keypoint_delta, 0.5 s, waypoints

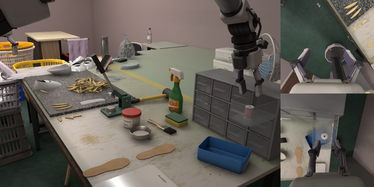R 353 255 782, 27 96 6, 61 -12 -78, 41. L -608 215 1162, 0 100 0, 97 0 -23, 96. Camera 525, 0 32 95, 100 -1 0

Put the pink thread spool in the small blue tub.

R520503506476497514472512509 L500500500500500500500500500
